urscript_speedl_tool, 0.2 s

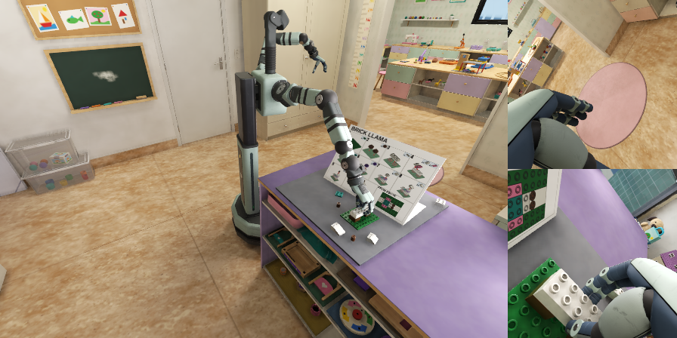R 431 695 736, 0 100 -2, 47 -2 -88, 25, tips 13 19 104, 20 57 105, 6 57 105, -9 36 47. L 472 374 1860, 0 100 0, -96 0 -28, 81, tips 13 10 103, 18 -89 104, 3 -89 105, -11 -90 102. Base. Camera 752, -2 55 84, 100 3 0

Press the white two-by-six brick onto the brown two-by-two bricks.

speedl(in_tool([0.001, -0.001, 0.027, 0.00, 0.00, 0.00]), a=5) # right
rq_move(222) # right
set_thumb([0.000, 0.000, 0.000]) # right
set_index([0.000, 0.000, 0.000]) # right
set_middle([0.000, 0.000, 0.000]) # right
set_ring([0.000, 0.000, 0.000]) # right
speedl(in_tool([0.000, 0.000, 0.000, 0.00, 0.00, 0.00]), a=5) # left
rq_move(0) # left
set_thumb([0.000, 0.000, 0.000]) # left
set_index([0.000, 0.000, 0.000]) # left
set_middle([0.000, 0.000, 0.000]) # left
set_ring([0.000, 0.000, 0.000]) # left
set_base([0.000, 0.000, 0.00])
